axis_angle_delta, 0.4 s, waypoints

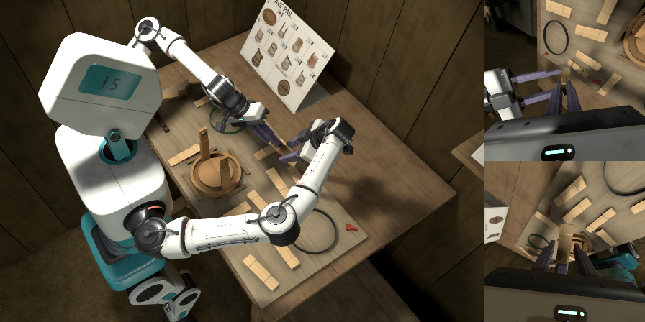R 531 -146 221, -18 52 -84, -83 -54 -15, 48. L 501 -112 251, 44 -45 -78, -36 71 -61, 11. Base. Camera 2 -705 1299, 30 47 -83, 84 -54 0

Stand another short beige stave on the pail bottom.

right position: -1.3 -4.0 0.1; rotation: -0.77 0.09 -0.64 7.1
left position: -0.4 0.2 -0.3; rotation: 0.81 0.59 -0.01 2.7; gripper: 0.0
base: 0.0 0.0 0.0
